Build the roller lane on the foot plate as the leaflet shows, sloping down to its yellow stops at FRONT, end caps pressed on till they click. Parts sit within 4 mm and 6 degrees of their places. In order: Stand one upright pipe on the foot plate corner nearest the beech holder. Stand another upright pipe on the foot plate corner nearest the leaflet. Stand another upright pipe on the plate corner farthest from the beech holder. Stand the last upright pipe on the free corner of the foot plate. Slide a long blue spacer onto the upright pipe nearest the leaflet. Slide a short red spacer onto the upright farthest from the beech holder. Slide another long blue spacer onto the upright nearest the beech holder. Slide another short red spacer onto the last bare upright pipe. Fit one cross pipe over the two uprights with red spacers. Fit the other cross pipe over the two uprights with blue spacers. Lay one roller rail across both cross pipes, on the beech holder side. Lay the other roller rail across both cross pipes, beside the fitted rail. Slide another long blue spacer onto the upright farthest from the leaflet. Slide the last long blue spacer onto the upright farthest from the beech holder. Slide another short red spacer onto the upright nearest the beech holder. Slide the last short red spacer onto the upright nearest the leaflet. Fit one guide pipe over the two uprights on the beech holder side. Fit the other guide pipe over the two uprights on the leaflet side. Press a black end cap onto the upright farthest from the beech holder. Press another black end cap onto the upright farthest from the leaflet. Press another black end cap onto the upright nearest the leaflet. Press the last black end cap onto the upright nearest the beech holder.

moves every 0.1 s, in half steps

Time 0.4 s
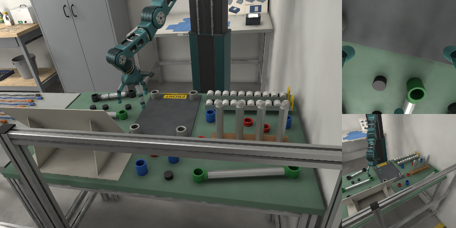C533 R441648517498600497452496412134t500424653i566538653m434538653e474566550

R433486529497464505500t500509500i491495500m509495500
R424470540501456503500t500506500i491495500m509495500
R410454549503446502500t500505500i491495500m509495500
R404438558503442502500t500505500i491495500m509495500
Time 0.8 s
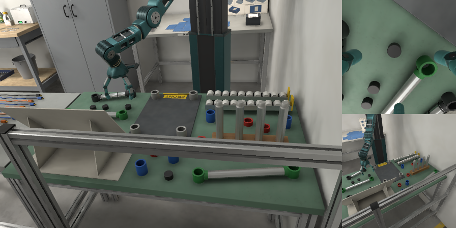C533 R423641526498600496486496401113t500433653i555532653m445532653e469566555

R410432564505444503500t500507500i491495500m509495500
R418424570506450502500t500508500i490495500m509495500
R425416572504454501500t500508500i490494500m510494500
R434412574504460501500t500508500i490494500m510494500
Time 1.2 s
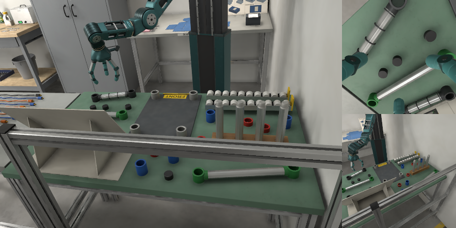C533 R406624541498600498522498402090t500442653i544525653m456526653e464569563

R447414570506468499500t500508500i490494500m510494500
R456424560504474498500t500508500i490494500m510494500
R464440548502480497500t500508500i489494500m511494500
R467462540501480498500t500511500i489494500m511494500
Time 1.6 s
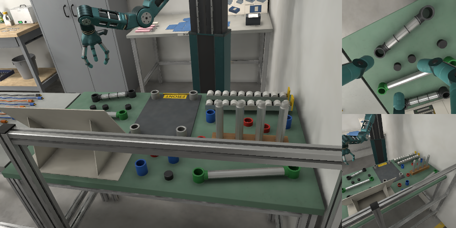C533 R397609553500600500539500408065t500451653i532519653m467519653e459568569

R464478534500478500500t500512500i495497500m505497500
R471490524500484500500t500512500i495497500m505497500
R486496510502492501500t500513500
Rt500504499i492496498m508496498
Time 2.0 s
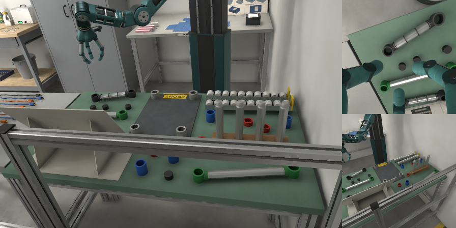C533 R392607557500600500548500412048t500465653i527516653m473516653e457566572

R501500498t500513495i481489492m519489492
Rt500503500i500500499m500500499
Ri505503502m495503502 B498500504
Ri510506504m490506504 B493500516
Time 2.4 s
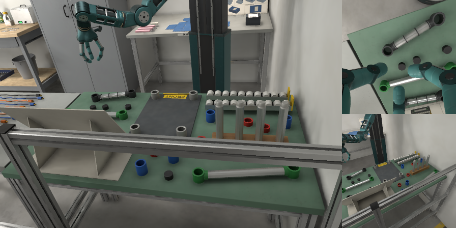C533 R393607556500600500549500413037t500471652i523513652m477513652e457567571

B486500532
R504498501 B479499547
R507496500 B474499559
B470498568
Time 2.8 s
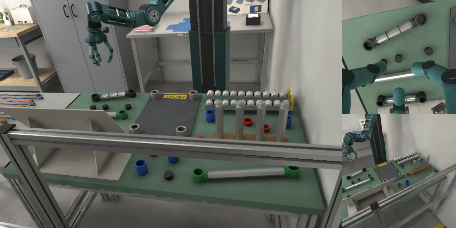C533 R405607547500600500559500419042t500471653i525515653m475515653e468567570

B468498573
R500500500 B467498573
B469498569
B472498564
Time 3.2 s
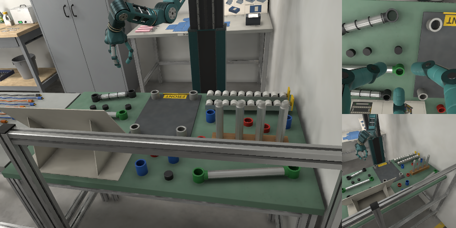C533 R434607533499600500576501435042t500471653i525515653m475515653e487567570

B476499553
B482499539
B489499525
R496502499 B496500512
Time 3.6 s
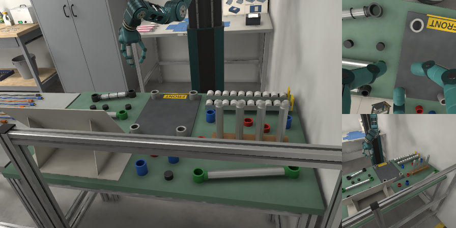C533 R447607529499600500583501444042t500471653i525515653m475515653e498567571

R494502498 B506500509
B517500520
R500502493 B529501537
B538501552
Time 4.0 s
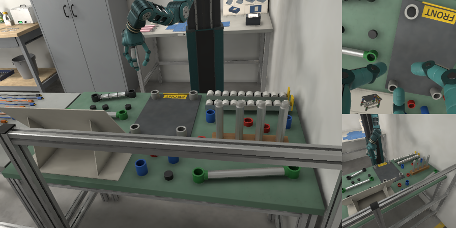C533 R455606515500600499587500450042t500471653i525515653m475515653e502567563

B547502562
R506502492 B552503569
B556504575
B557504575
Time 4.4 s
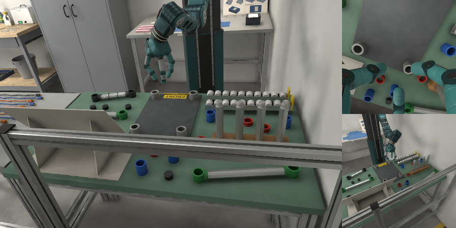C533 R484607477500600500595500469042t500471653i525515653m475515653e519567536

B555504572
B551503567
B546503559
R499498504 B538502548
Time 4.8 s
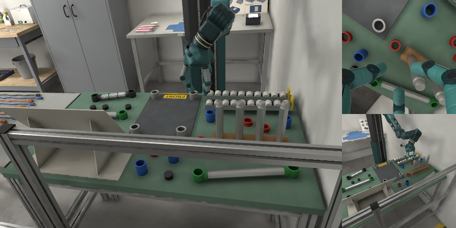C533 R518607448499600500599501487042t500471653i525515653m475515653e541566512

B527501535
R495498507 B515501520
hold
R492496509
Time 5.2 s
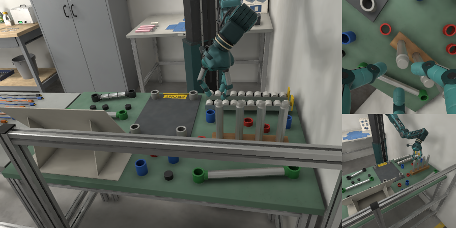C533 R528607442499600500600501492042t500471653i525515653m475515653e550567504

hold
hold
hold
hold
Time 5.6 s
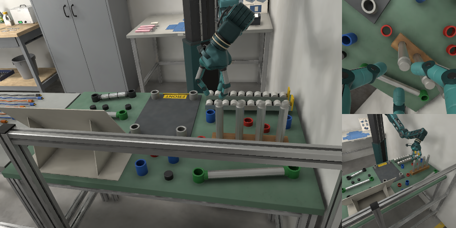C533 R527607442500600500600500492042t500471653i525515653m475515653e550567505

hold
hold
hold
hold
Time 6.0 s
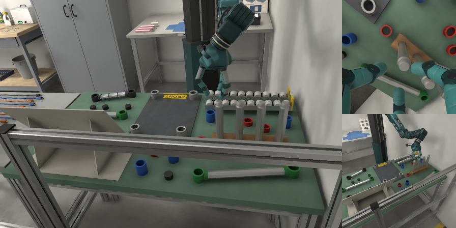C533 R526607443500600500600500492042t500471653i525515653m475515653e550567505

R509522501
R515546503
R514558505
R508558503
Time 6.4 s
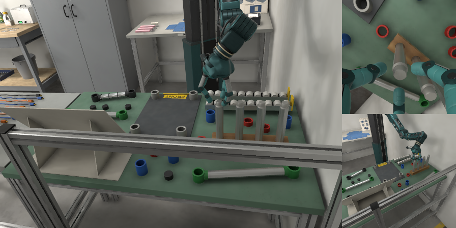C533 R529616443499600500600501492042t500471653i525515653m475515653e551569506

R504564501
R502570501
R500564500
R500552500t500504500i497499500m503499500
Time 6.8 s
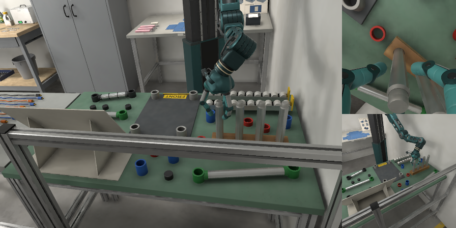C533 R529630443500600500600500492042t500471653i525515653m475515653e551571508

R500530500t500506500i496497500m504497500
R500514500t500506500
Rt500506500i495497500m505497500
Rt500506500i495497500m505497500
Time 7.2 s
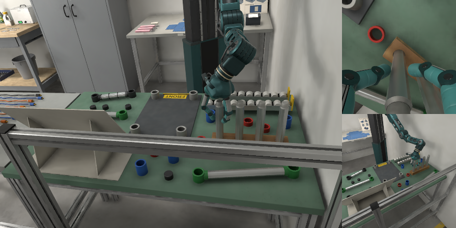C533 R529633443500600500600500492029t500478653i520512653m479512653e551571507

R500500500t500506500
R500502500501500498500t500506500i495497500m505497500
Rt500504498i495497498m504497498
R500500500t500509495i487493493m513493493
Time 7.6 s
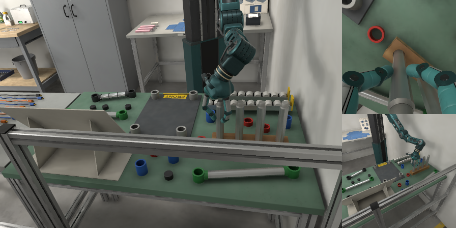C533 R529633443500600500600500492024t500481653i518511653m482511653e551570507

Rt500515491i480488487m520488487
Rt500517491i478487486m522487486
Rm521488487
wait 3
R500472500
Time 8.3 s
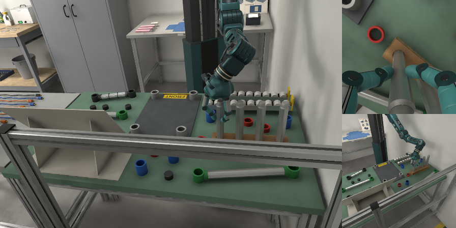C533 R529633443500600500600500492021t500483652i517510652m483510652e551570507

R500446500
R496434502
R487438508499498502500
R462462520
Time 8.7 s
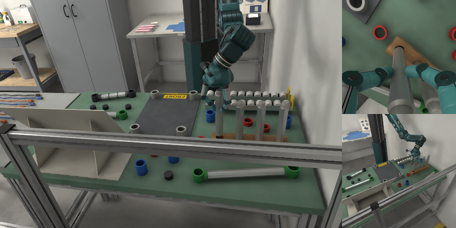C533 R528621443500600499600500493021t500483652i517510652m483510652e551571508

R434492532500496500500
R409508544501492498500
R395510549500490500500
R394506548500492500500
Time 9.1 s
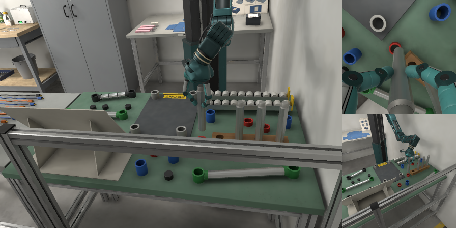C533 R510621452500600500600500498021t500483652i517510652m483510652e542577515

R403502545500492500500
R426500536
R451502525501496503500
R475502512
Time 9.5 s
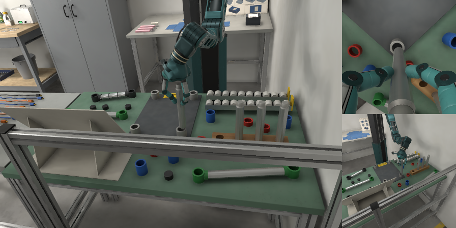C533 R494621459500600500600500502021t500483652i517510652m483510652e535580520

R492502504500498500500
R500500500500500500500
hold
R500500500
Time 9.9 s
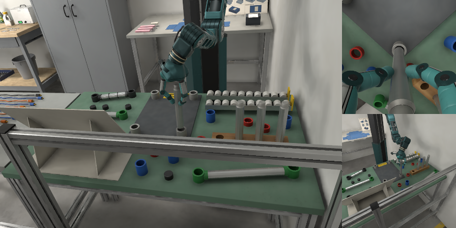C533 R493622460500600500600500503021t500483652i517510652m483510652e534580520

R498508499499500497500
R498516499501500496500
R498518499
R498520499
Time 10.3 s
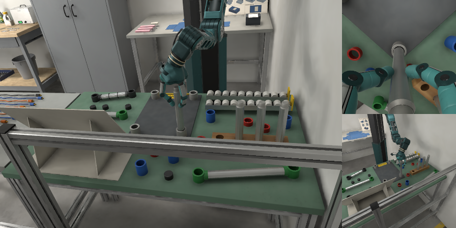C533 R493624459502600500600498503021t500483652i517510652m483510652e534580520

R500524500t500515492i478489487m522489487
R500528500i478489487m522489487
R502534501i478489487m522489487
R500534500i478489487m522489488
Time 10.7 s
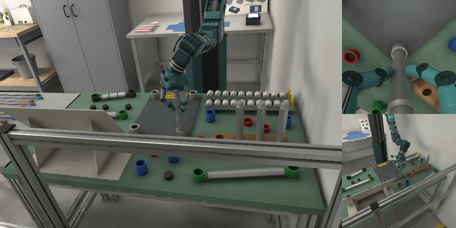C533 R492631459502600500600498503021t500483652i517510652m483510652e534580521

R500522500i478489487m522489488
Ri478489487m522489488
Rt500515493i478489488m522489488
Ri478489488m522489488
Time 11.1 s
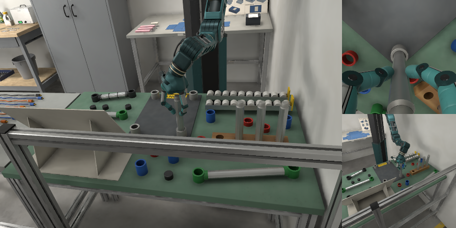C533 R492633459502600500600498503021t500483652i517510652m483510652e534580521

Rt500511495i483492491m517492491
R500502500t500504498i494497497m506497497
R502500501t500499500i501500500m499500500
Rt500499500
R500496500t500498500i501501500m499501500
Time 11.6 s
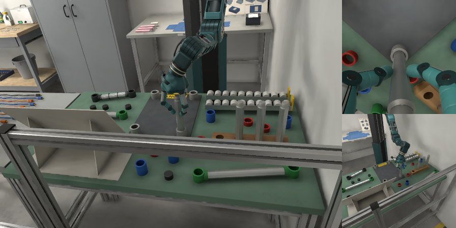C533 R493633460502600500600498503025t500481652i519511652m481511652e534581521

R500472500t500498500i501501500m498501500
R500444500t500493500i505503500m495503500
R500416500t500493500i506503500m494503500
R503404499t500494500m496502500
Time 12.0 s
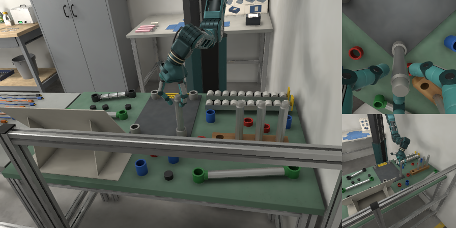C533 R493620460501600500600499503037t500474652i523514652m476514652e534579520

R509412497t500497500i502501500
R523436492t500497500i501501500m499501500
R554464479501498498500
R584484466
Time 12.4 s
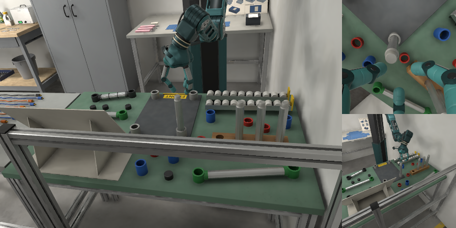C533 R500608457502600500600498503041t500471652i525514652m475514652e535576515

R607496458500496500500
R617502454
R620504454502498501500
R618502453
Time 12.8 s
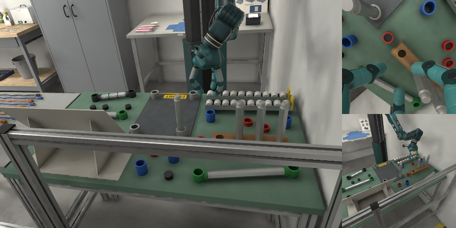C533 R525608447501600500600499505042t500470652i525515652m475515652e547573510

R611502455500498500500
R599506462
R577512470
R552514480
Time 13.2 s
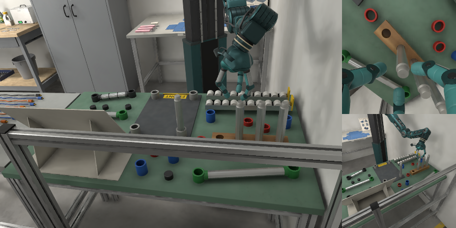C533 R544610440501600501600499506042t500470652i525515652m475515652e558568505

R526510491
hold
hold
hold
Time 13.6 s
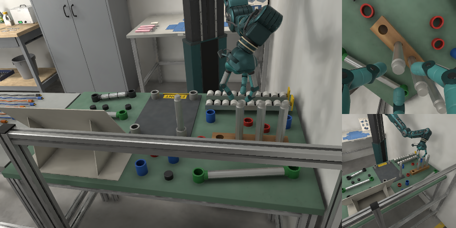C533 R546611439501600500600499506042t500470652i525515652m475515652e560567504

hold
R501526498499500502500
R501554498499500504500
R500574500
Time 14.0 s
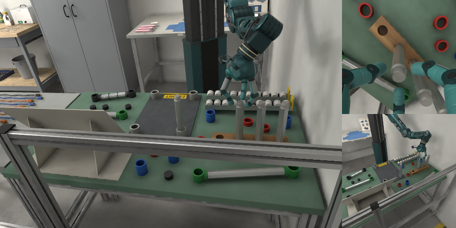C533 R546616439500600500600500506042t500470652i525515652m475515652e560568505

R500576500
R499568502
R500554500t500502500i498499500m502499500
R500534500t500504500i496498500m504498500
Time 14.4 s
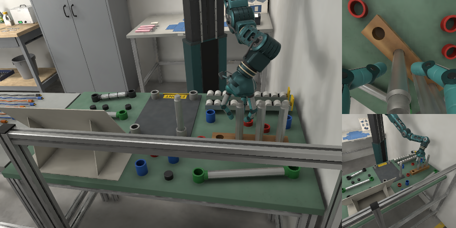C533 R546632439499600500600501506040t500471652i525514652m475514652e560568506

R500516500
Rt500504500i496497500m504498500
Rt500504500i496497500m504498500
Rt500504500i496497500m504498500
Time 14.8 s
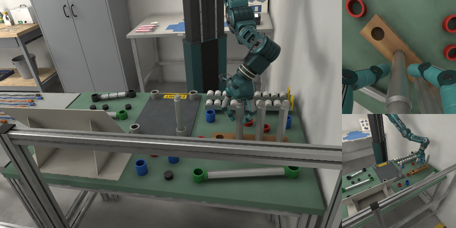C533 R546633439499600500600501506029t500477652i520511653m480512652e560568506

R500500500t500504500i496497500m504498500
Rt500504500i496497500m504498500
Rt500502500i499500500m502499500
Rt500505498i492495496m508495496
Rt500511495i484491491m516491491
Rt500517491i478487486m522487486
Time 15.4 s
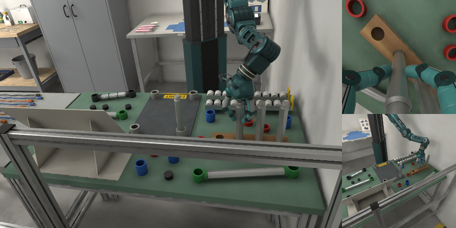C533 R546633439499600500600501506022t500480652i517510652m483510652e560568506

Rt500516492i479488487m521488487
Rm520488488
hold
R500494500
R500472500
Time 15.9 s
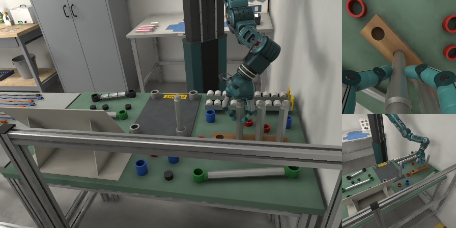C533 R546632439499600500600501506021t500480652i516509652m483510652e560568506

R500450500
R499440502
R493442510499500497500
R476446532
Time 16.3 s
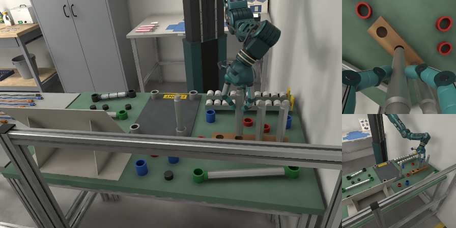C533 R546621439500600499600500506021t500480652i516509652m483510652e560570507

R454450556
R433460575
R419470585503502499500
R408480584
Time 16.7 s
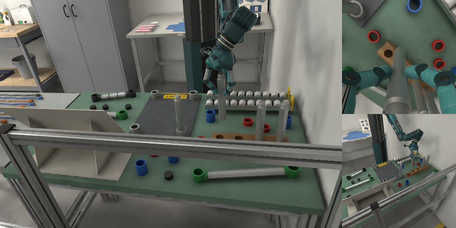C533 R530612456501600499600499505021t500480652i516509652m483510652e553580516

R403486577
R398494570
R392500564
R388502556
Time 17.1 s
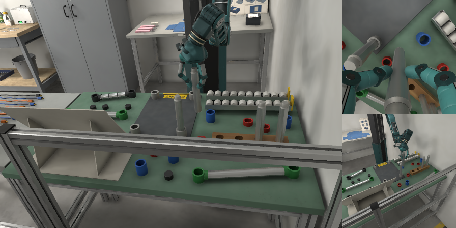C533 R508611470501600500600499505021t500480652i516509652m483510652e543586525

R387504548500498500500
R382506537
R379508528501496503500
R378506515501496503500
